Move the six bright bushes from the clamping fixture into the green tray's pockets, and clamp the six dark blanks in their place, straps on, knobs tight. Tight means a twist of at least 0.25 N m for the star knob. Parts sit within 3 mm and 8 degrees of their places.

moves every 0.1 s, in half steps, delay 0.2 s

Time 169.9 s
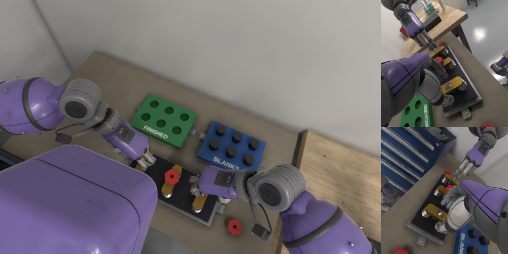C561 R521649285500600499408501539045t515517625i524577625m506577626r490540566e581605215 L473650307499600500408499539044t515483624i523424625m506423625r490460566e381612307

R498528501t500505500i500495500m500495500 L500526500t500495500i500504500m500505500e496510500
R500512500500502500500t500511500i500489500m500489500 L498512501499502498500t500489500i500510500m500511500
R502504499500504500500t500512500i500488500m500487500 L498504501499504498500t500488500i500511500m500512500
Rt500511500i500488500m500488500 Lt500489500i500512500m500512500
R500500500t500502499i500498499m500498499r500500499 Lt500497500i500502500m500501500
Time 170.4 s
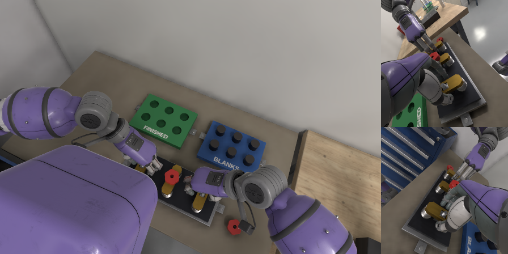C561 R518658287500600499408500540035t515522625i524571626m506572626r490540566e580608218 L476659306500600500408500540035t515478624i523428625m506428626r490460566e382615308

Rt501508498i499497499m500498498r500500498 Lt500496498m500502498r500500499
Rt502514496i499496498m500496497r500500497 Lt501490497i499503499m500504497r500500497
Rt501515496i499494498m500494497r500500497 Lt501486496i499506498m500507497
R500498500t501515496i499492498m499492497r500500497 L500498500r500500497
R500484500r500500497 L502484499t501486496i499507498m500508497r500500497
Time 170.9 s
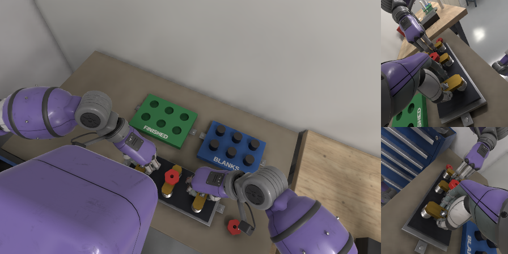C561 R519658287500600500409500541024t515527624i524566626m507566625r490540565e581608218 L475659306500600500409500541024t515473624i524433626m506434625r490460565e382615308

R500464500r500500497 L503466501
R504446500m500493498r500500497e497476493 L499446503r500500497
R513438501e496474491 L492438507
R535462501r500501497e501492487 L478460526r500499497
R558496500500502500500e508514477 L462494545
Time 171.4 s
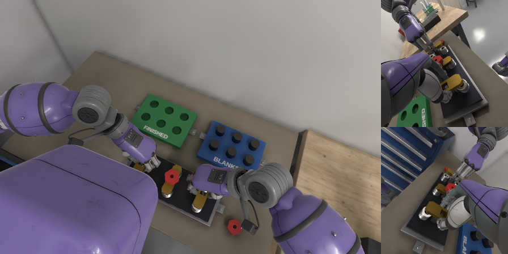C561 R519652287500600500409500541023t515527624i524565626m506565625r490540560e580605217 L476652307500600500409500541023t515472624i523434625m507434625r490460561e383613308

R578520501e510522472 L451520560501498502500
R589532501r500501499e510526472 L444530570r500499498
R591536501e508524477 L441534573
R587540502500502500500 L444540570500498500500
R567554501 L458556551
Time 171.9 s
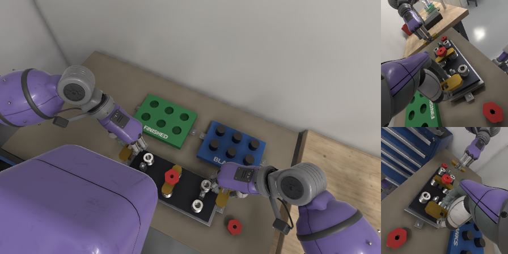C561 R536651288500600500409499542023t515527624i524565626m506565625r490542557e582608211 L465651319500600500408500540023t515472624i523434625m507434625r490458557e377614305

R547570499499502498500 L472572533
R523568497 L486570514
R506556498 L495556504e497512499
R498542501 L500540500e500506500
R498530501t501512497i499494498m500494498r500501500 L500528500t501489498i500506499m499507498r500499500e500504500
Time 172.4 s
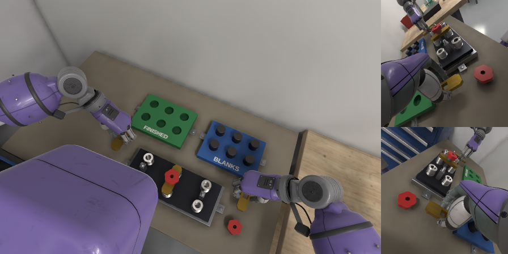C561 R551666288500600500410500543023t515527624i524565626m506565625r490542556e584615208 L455667331500600500408500539023t515472624i523434625m507434625r490458556e374621304

R501516502500498500500t500505499i500498499m500498499 L499516498502502499500t500496499i500502499m500503499
R500504500500496500500t500499500i500501500m500501500r500499500 L499506498500504500500t500501500i500499500m500499500r500501500
R500502500i500501500r500499500 Li500498500m500498500r500501500
R500502500500498500500t500498500i500501500m500502500 Lt500502500i500498500m500498500
Rt500498500i500502500m500503500 L500502500t500502500i500497500m500497500
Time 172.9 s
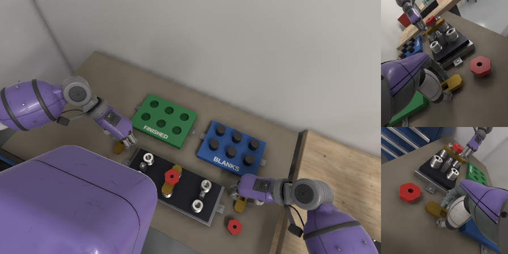C561 R551673288500600500409500542025t515526624i524566625m507566626r490543556e584617209 L455673331500600500409500541025t515473624i524433625m507434625r490457556e374622304

Rt500495500i500506500m500506500r500500501 Lt500505500i500494500m500494500r500500501
Rt500489500i500512500m500510500r500499505 Lt500510500i500490500m500489500r500501505
Rt500488500i500512500m500510500r500499505 Lt500511500i500490500m500489500r500502506
Rt500490500i500509500m500508500r500499506 Lt500510500i500492500r500502506
Rt500498500r500499505 Lt500503500m499495500r500500505
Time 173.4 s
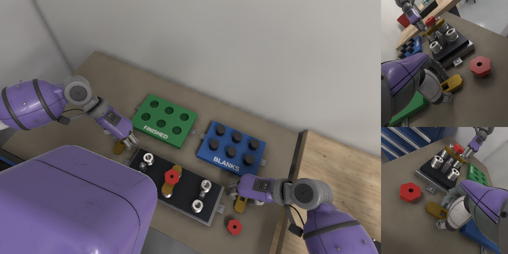C561 R551673288500600500409500541037t515521624i524573625m506573625r490542558e584617209 L455673331500600500409500541036t515478624i524427625m507427625r490458558e374622304

R500502500500498500500t500503500 L500502500500498500500t500498500m499498500
R500502500500496500500t500504500i499500500r500500502 L500502500500496500500t500500501i500496500m499496500r500500502
R500488500t500509499i500497499m500497499 L499484498t500502500i500495500m500495500
R501466502t501517497i500492499m500492498r500501498e498484501 L499456498i500497500m500498500e497496497
R500440500t502524495i499487499m499488498r500500497e497474497 L499426498502514499500i500501500m501502500e509476505
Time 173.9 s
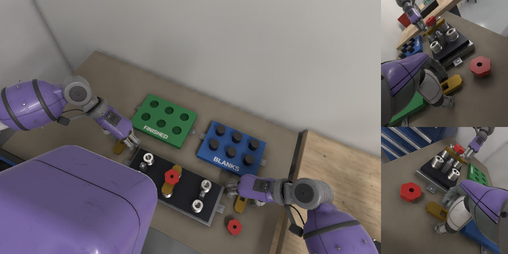C561 R551673288500600500408500540051t515514624i524581625m506580625r490540565e584618209 L455673331500600500408500540052t515486624i524419625m506418625r490460565e374622304

R499422496t501516496i499490499m500490498r500500497e498472494 L501406497500536500500i500503500e530464520
R493418481500502500500t499486503i500504501m500505502r500499503e499478481 L513408489500556500500e551468531
R483422464e499478466 L532426477500570500500e572472540
R480442454500502500500r500500503 L553450460501576502500e588472538
R479460457 L572468443499580503500
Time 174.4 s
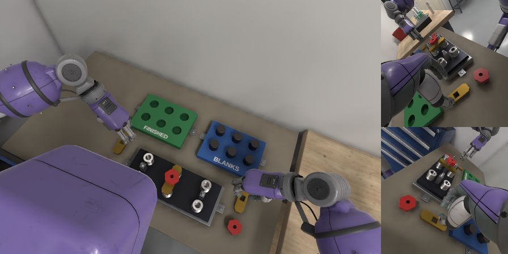C561 R550657286500600500408500540021t516534621i523570624m506569623r490540563e583612207 L456654330501600500420500560054t515488624i524418625m507418625r490460566e379616307

R483476464 L582482435499578503500
R488484475 L587486431498578501500
R491490484 L586484429500578500500e624482513
L587482427500578500500e627478501
L583486428500578500500e632482491
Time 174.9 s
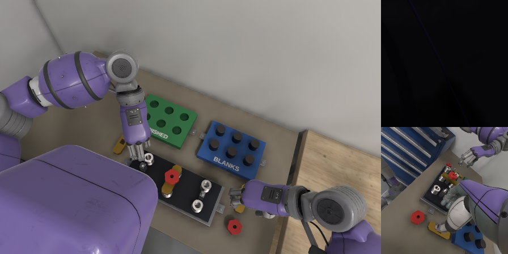C561 R546647276500600501409500541045t515517625i523577625m506577625r490540566e583610198 L474646316500600500479500598054t515488624i524418625m507418625r490460566e407612316

L578494430500578500500e630490481
L560512446500576500500e607478472
L535540469500568500500e571476474
L516546487500552500500e541476479
L506538500500528500500e522488489
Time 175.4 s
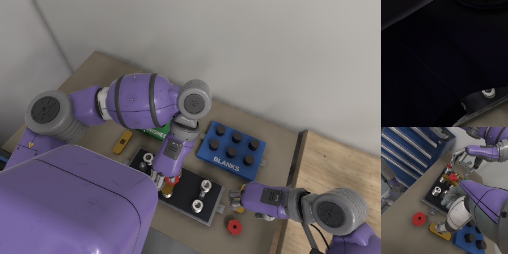C561 R545646275500600500409500541045t515517625i523577625m506577625r490540566e583610198 L495644298500600500549500587054t515488624i524418625m507418625r490460566e440607313

L503524503500512500500t500494500i500506500m500506500
L501512502500508500500t500488500i500512500m500511500
Lt500488500i500512500m500512500
L500500500t500494500i500511500m500511500
Lt501498500i500498500m500498500
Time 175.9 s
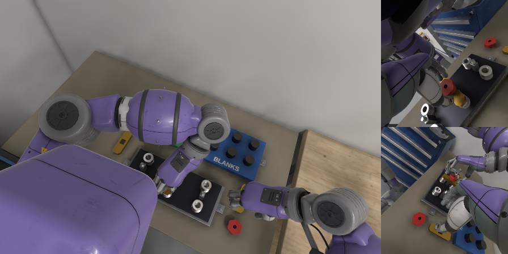C561 R545646275500600500409500541045t515517625i523577625m506577625r490540566e583610198 L497652297499600500571501570043t515483624i524425625m507424625r490460566e446604310

Lt501486497i499503499m499501498r500499498
Lt502474493i499508497m499507496r500500497
L500500500500470500500t503472492i499511497m499510497r500500497
L497500499502422499500t503470491i498515496m500513496r500500497e446496517
L497500499501388497500r500500497
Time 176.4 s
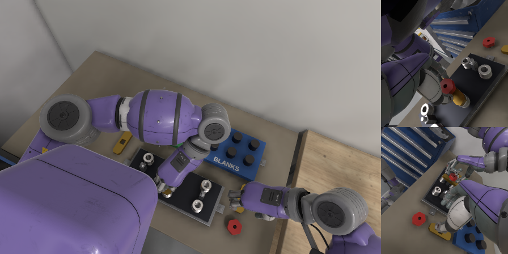C561 R545646275500600500409500541045t515517625i523577625m506577625r490540566e583610198 L497653297500600500572500570034t515479624i524429625m506430624r490459564e447604310

L498500501499380498500r500500497e403492521
L498502501497378499500t505470491r500499497
L498500501500376500500r500499497e387478504
L498500501500376500500e389468492
L498502501499376498500r500499498e397452479
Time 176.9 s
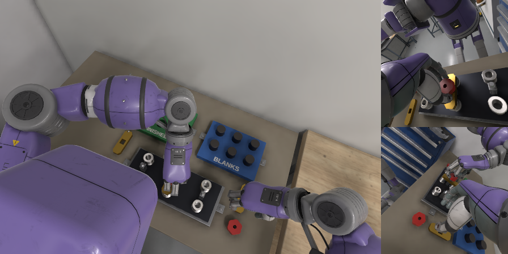C561 R545646275500600500409500541045t515517625i523577625m506577625r490540566e583611198 L497653297500600501488499599033t513479624i523431625m506431624r490459559e426603315

L498500501499382496500
L497500499499394498500e449416453
L499500498499402498500
L497502499499418498500e497412445
L497502497499434498500e500454468
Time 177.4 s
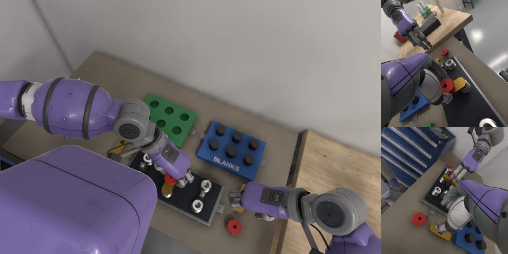C561 R545646275500600500409500541045t515517625i523577625m506577625r490540566e583610198 L497652297499600501407499537033t514478624i523430625m506431624r490458556e404588308

L497502497500442500500e502484488
L499502496500442500500e507494497
L499502496500434500500e515502505
L499502498500422500500e528516517
L499502498500416500500t507471491i498516496r500499499e546524525
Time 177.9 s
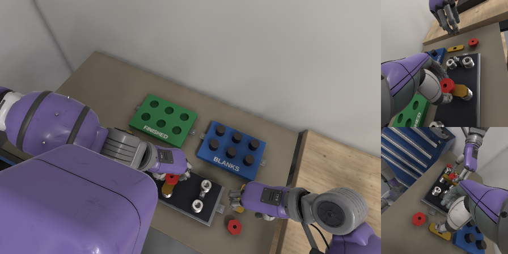C561 R545646275500600500409500541045t515517625i523577625m506577625r490540566e583610198 L497652297499600501403500475032t513478624i523430625m506430624r490458556e405576301

L499502498500400500500e575536532
L501502497500386500500e605552536
L502502499500380500500e619542517
L502502499502384499500t504477494i499513497m500510497
L501502497503418501500t501491498i500505499m500504499
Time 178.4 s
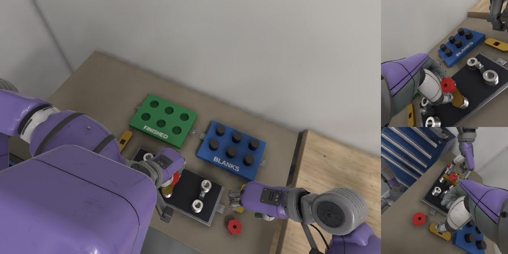C561 R545646275500600500409500541045t515517625i523577625m506577625r490540566e583610198 L497652297500600500454500411033t515478624i523429625m506430624r490457555e420584307

L502502499503464501500t500500499i500499500m500499500
L502504499500490500500t501501500i499499500m500499500
Lt501501500i499498500m500498500
Lt501501500i500498500m500498500
Lt501505500i500495500m500495500r500501501
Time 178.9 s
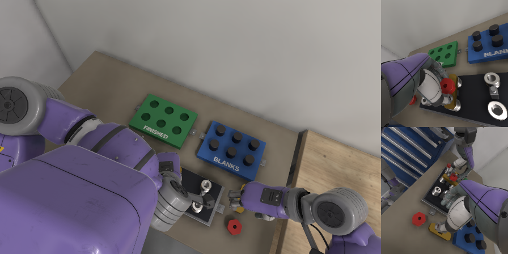C561 R545646275500600500409500541045t515517625i523577625m506577625r490540566e583611198 L497652297500600501511501401036t514480624i524428625m506429624r490457555e436586306

Lt501507500i500493500m500491500r500501505
Lt500505500i500495500m500494500r500502508
Lr500502507
L500498500500530500500r500501505
L500498500500578500500m500500501e428508520
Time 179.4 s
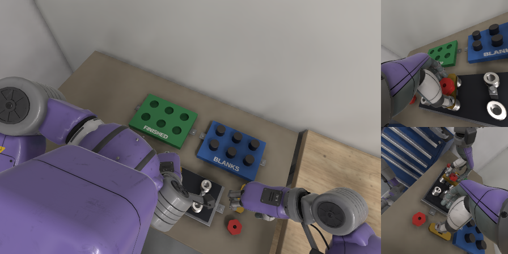C561 R545646275500600500409500541045t515517625i523577625m506577625r490540566e583611198 L497653297500600500511500401051t515486624i523421625m506420625r490458560e436586306

L498498501500610500500r500500502
L498498501500622500500
L498500501498620501500e381550519
L500500500499610498500
L500498500499606498500
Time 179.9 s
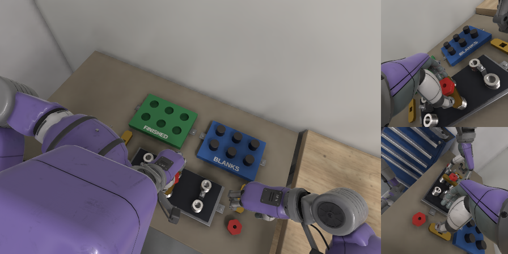C561 R545646275500600500409500541045t515517625i523577625m506577625r490540566e583610198 L497652297499600500444500417051t515487624i523421625m506420626r490460566e417592311

L500498500499602498500
L501500502497596499500
L503500501497594499500e504564516
L501500502497598499500
L499502503498604501500
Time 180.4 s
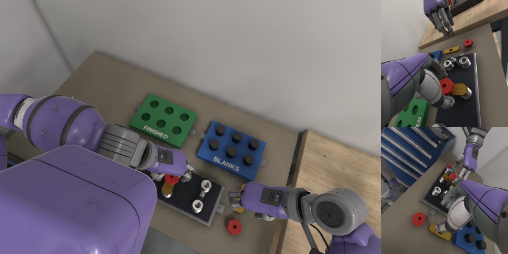C561 R545646275500600500409500541045t515517625i523577625m506577625r490540566e583610198 L497652297499600501400499498051t515487624i523421625m506420626r490460566e400604313

L500502500500614500500
L502500499500618500500
L502500499498624501500
L502500499499624503500e616508495
L501500497501622502500e611492486
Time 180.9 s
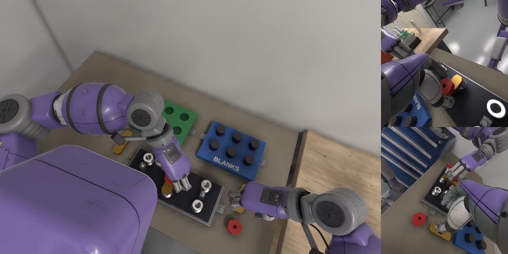C561 R545646275500600500409500541045t515517625i523577625m506577625r490540566e583610198 L497652297500600501443500582051t515487624i523421625m506420626r490460566e414618317

L501500497503620501500e601456477
Re500498500 L499500498503620501500e588422467
L500496500503604501500t500495500i500504500m500505500e568416464
L500498500501558504500t500490500i500510500m500510500e537446474
L500498500501504502500t500488500i500512500m500513500
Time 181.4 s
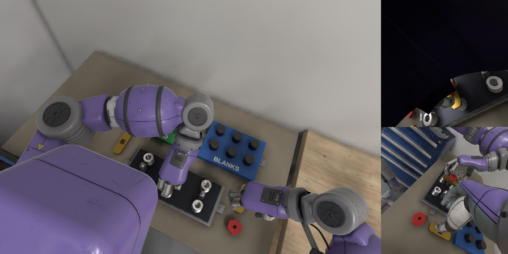C561 R545646275500600500409500541045t515517625i523577625m506577625r490540566e583610198 L497652297501600499551500586051t515487624i523421625m506420626r490460566e441611313

L499500503503440501500t500489500i500510500m500507500e463490510
L498500501503396501500t500503500i500500499m500506500
L498500501502382499500t503492499i499505499m500504498r500500499e407490522
L499500503499378498500t505480495i499510497m500509496r500500497e390484516
L499498503499374498500t506468491i498514497m499513494
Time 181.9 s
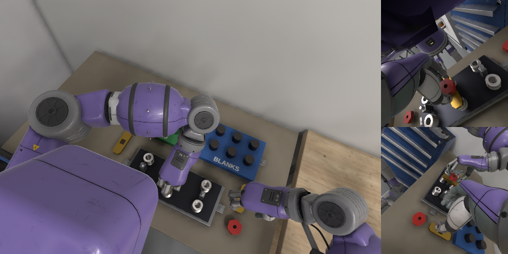C561 R545646275500600500409500541045t515517625i523577625m506577625r490540566e583610198 L497652296500600501538500593035t512480625i524430626m506431626r490460566e439604312

L496498501500378500500i498514496m499514494r500500497e388470495
L496498500499376498500t506469490i498516496m499516494r500500497
L496498500499380498500t506470491e412440468
L497498499499390498500r500500497
L497500497499398498500e470398441
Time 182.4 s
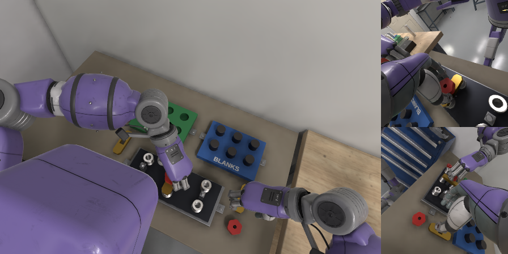C561 R545646275500600500409500541045t515517625i523577625m506577625r490540566e583610198 L498652297499600501433498574032t513478624i523430625m505431625r490460562e411597313

L497500497499416498500r500499497e492408443
L496500495499432498500e498446462
L496500495500440500500e499482486
L496500495500442500500r500499498e505494496
L498502494500438500500e513496501
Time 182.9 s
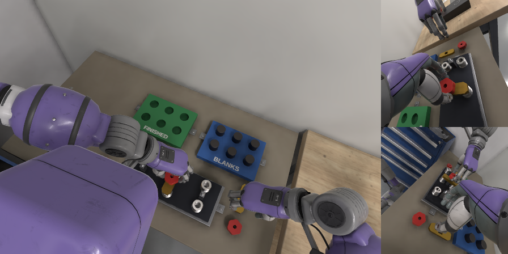C561 R545647275500600500409500541045t515517625i523577625m506577625r490540566e583611198 L497652297500600500400500499032t513478624i524430626m505431625r490459558e404578301

L499502496500426500500e526508511
L499500496500418500500e541522522
L500502496500406500500e566532530
L500502496500390500500e598546534
L500500496500382500500e615544523
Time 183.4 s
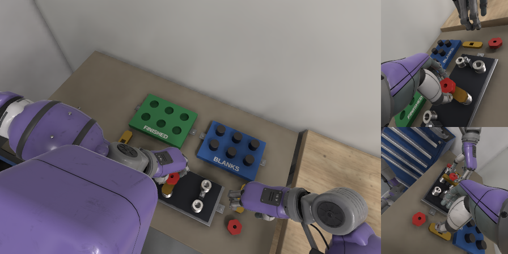C561 R545646275500600500409500541045t515517625i523577625m506577625r490540566e583610198 L497652297500600500420500441032t514478624i524430626m505431626r490458556e408579303

L500502496500380500500t505472491m500515494r500499500
L502502495503406501500t502486497i499508498m500507498
L503500497503454501500t499500500i500499500m500499500r500501500
Lt500501500i500499500m500499500r500501500
L502502499500496500500t501502500i500499500m500499500
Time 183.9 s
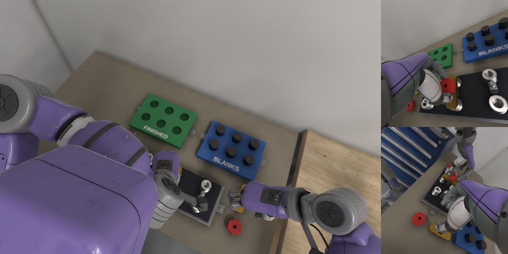C561 R545646275500600500409500541045t515517625i523577625m506577625r490540566e583611198 L497652297500600500505500400032t514478624i524430626m505431626r490457556e434585306

Lt501502500i500498500m500499500
Lt501503500i500497500m500498500
Lt501507500i500492500m500491500r500501504
Lt501506500m501489499r500502506
L500500500500512500500t500503500i500496499m501494499r500502506
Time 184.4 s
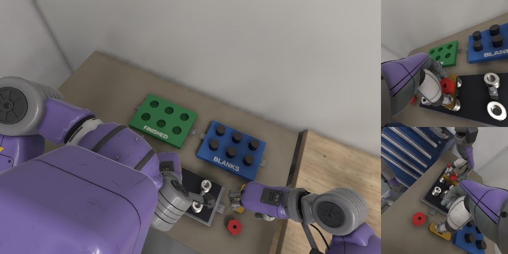C561 R545646275500600500409500541045t515517625i523577625m506577625r490540566e583611198 L497652297500600500512500401039t514482624i524426626m505428626r490458556e436585305

L500500500500556500500r500501506
L500500500500598500500m500501500r500500504e410520527
L498498501500616500500m500501500r500499503
L498498501500620500500e380544522
L498500501500612500500r500500501
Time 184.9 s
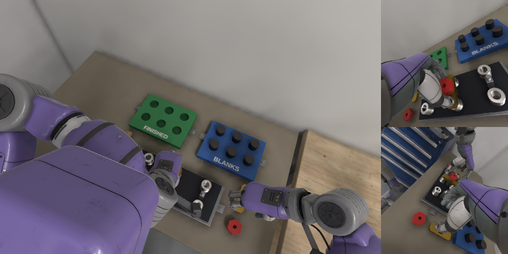C561 R545646275500600500409500541045t515517625i523577625m506577625r490540566e583611198 L498652297499600500475500403052t515487624i524420625m506419625r490460564e427588308

L500500500499606498500
L500500500499600498500
L501500502499596498500e461540505
L501498502497594499500
L503498501497596499500e512572519
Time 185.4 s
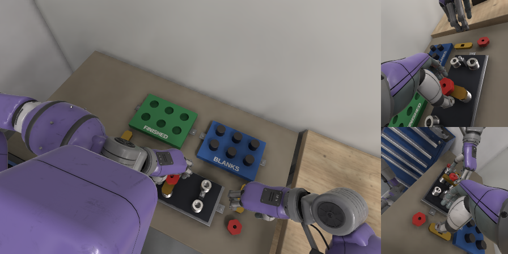C561 R545646275500600500409500541045t515517625i523577625m506577625r490540566e583611198 L497652297499600501404499471051t515487624i524420625m506420625r490460566e402600312

L501500502497600499500
L501500502498606501500
L500498500500614500500
L501500497500620500500
L501500497498624501500e612514501
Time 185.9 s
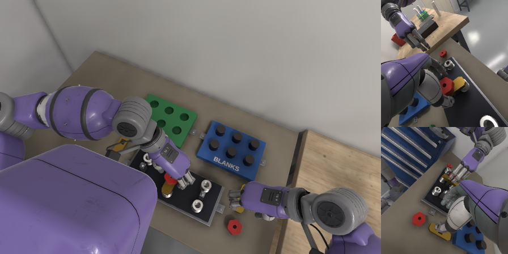C561 R545646275500600500409500541045t515517625i523577625m506577625r490540566e583610198 L497652297500600501419499558051t515487624i524420625m506420625r490460566e407615316

L502500499499624503500
L500500500501622502500e609478482
L499500498503622501500e597442474
L501498497503622501500t500499500i500501500m500501500e587416463
L502498499501588504500t500493500i500507500m500507500e558426466
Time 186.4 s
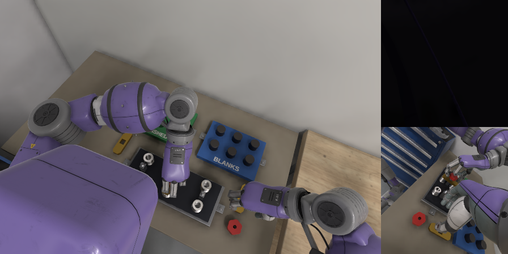C561 R545646275500600500409500541045t515517625i523577625m506577625r490540566e583610198 L497652297501600499516501599051t515487624i524420625m506420625r490460566e434618316

L500498500501542504500t500488500i500512500m500512500
L499500503503476501500t500488500i500512500m500512500e485480500
L499500503502418499500t500499500i499501501m500501500
L496500501502388499500t502491498i499501499m500501498r500500499e416490523
L496500501500376500500t505480495i498507498m500506497r500500497
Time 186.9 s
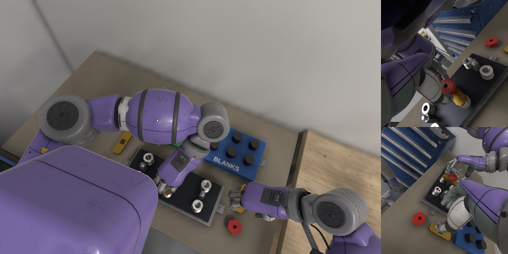C561 R545646275500600500409500541045t515517625i523577625m506577625r490540566e583610198 L497652297500600500565500576035t514480625i525429625m506430625r490460566e445604311

L498498501498378501500t506471491i499512497m500511496e393484512
L498498501498376501500r500500497
L497498499500376500500t506471491i498515496m499515495r500500497e390464490
L497498497499378498500
L499498496499382498500r500500497e421430463
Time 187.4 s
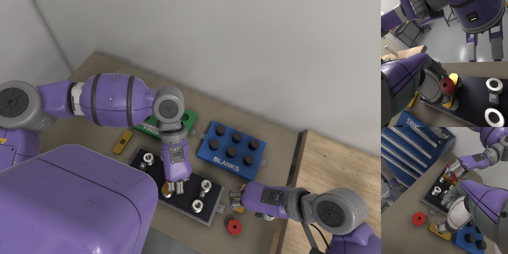C561 R545646275500600500409500541045t515517625i523577625m506577625r490540566e583610198 L497652297499600501463499593033t513477624i524429625m506429624r490460563e420601314

L499498496499394498500m500514496
L499498496499406498500r500499497
L499498496499422498500e496418448
L499498496499434498500e500460472
L499498496500440500500r500499498e501486491
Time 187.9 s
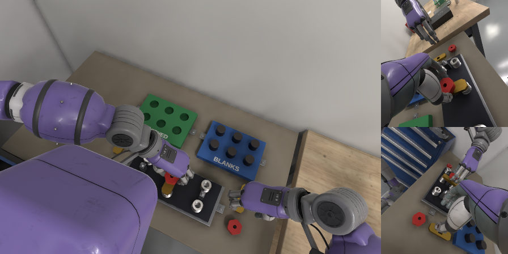C561 R545646275500600500409500541045t515517625i523577625m506577625r490540566e583611198 L497652297499600501402499519032t514477624i523429625m506430625r490459559e404582304

L500498496500440500500e507494497
L500500496500434500500e519500503
L500498496499422498500e530514516
L501498497501414497500e548524524
L501500497502398499500e579536531
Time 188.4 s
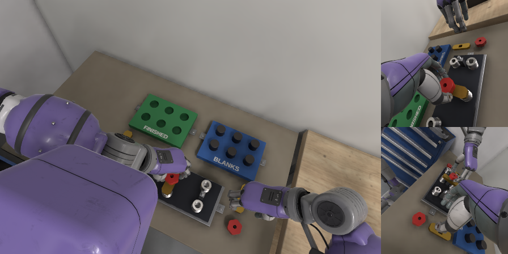C561 R545646275500600500409500541045t515517625i523577625m506577625r490540566e583611198 L497652297499600500408499461032t514477624i523429625m506430625r490458556e405577301

L503498497500388500500e604550534
L503498497500380500500e620534515
L504500499502386499500t503478494i499512497m500510496r500499500
L504498499503426501500t501492498i500504499m500503499
L504498499502466499500t501500500i500499500m500499500r500501500
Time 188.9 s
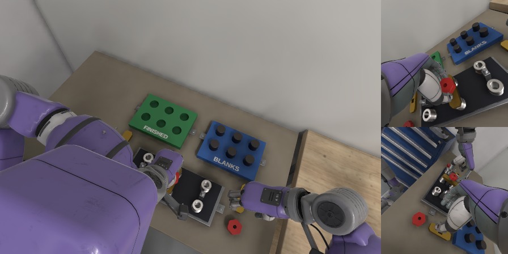C561 R545646275500600500409500541045t515517625i523577625m506577625r490540566e583610198 L497652297500600499477499403032t515477624i523429625m506430625r490458556e426586308

Lt501501500i500499500m500499500r500501500
Lt502502500i500498500m500499500
Lt502502500i500498500m500498500
Lt501506500i500494500m500495500r500500502
Lt500507500i500493500m500492500r500501505
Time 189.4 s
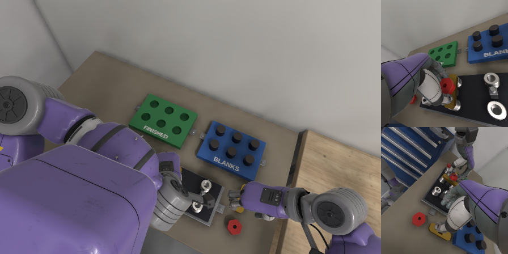C561 R545646275500600500409500541045t515517625i523577625m506577625r490540566e583610198 L497652297500600500511500401037t514480624i524427625m506428625r490458556e436585306

Lt500505500i500496500r500501507
L500500500500536500500m501497500
L500500500500584500500r500501505e423514522
L498500501500612500500
L496500501500620500500r500500502e379544527
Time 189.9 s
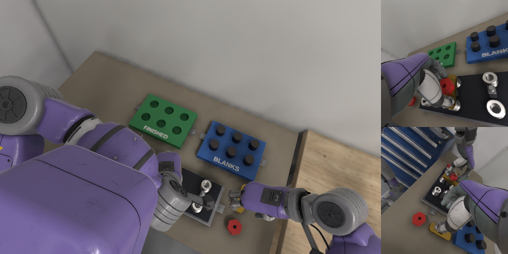C561 R545646275500600500409500541045t515517625i523577625m506577625r490540566e583610198 L498652297500600500501500400051t515487624i524420625m506419625r490459562e434586306

L498500501500616500500
L500500500500612500500t500499500e403550511
L500500500497606499500
L500500500497598499500
L501500502499594498500
